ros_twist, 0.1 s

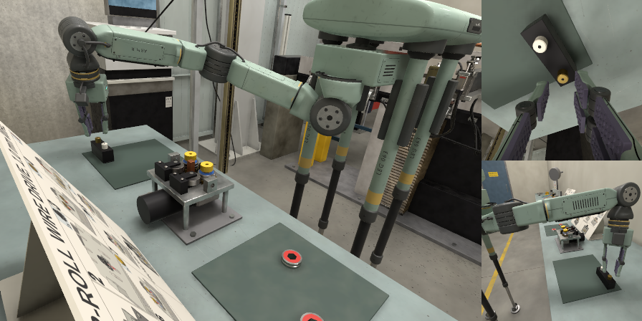R 760 -382 88, -12 -23 -97, 89 -45 0, 30. Base. Camera 958 459 390, -60 -68 -43, -77 63 9

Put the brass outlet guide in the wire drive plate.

twist: {linear: {x: -0.001, y: 0.000, z: -0.041}, angular: {x: 0.00, y: 0.00, z: 0.00}}
gripper: {position: 0.030}
cmd_vel: {linear: {x: 0.000, y: 0.000}, angular: {z: 0.00}}
